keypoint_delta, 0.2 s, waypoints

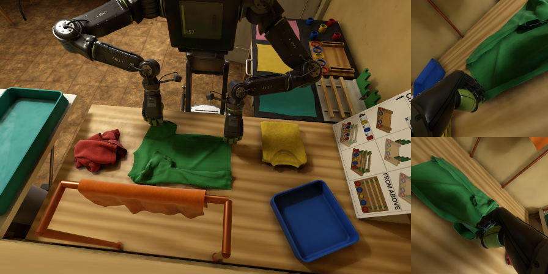R -189 718 515, 1 100 9, -2 9 -100, 0, tips 15 48 121, 22 55 125, 4 54 124, -12 50 121, -28 52 109. L 98 769 462, 2 100 9, 10 -9 99, 0, tips 17 -44 122, 22 -58 125, 3 -54 124, -12 -52 122, -28 -54 109. Base. Camera 812, 0 86 52, 100 0 0

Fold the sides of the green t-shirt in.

R498492491500500501500500501t503519490i498484493m500493497r500500500l500500500 L500495495500500501500500501t502476488i497516493m501506497r500499500l500499500 B500500500
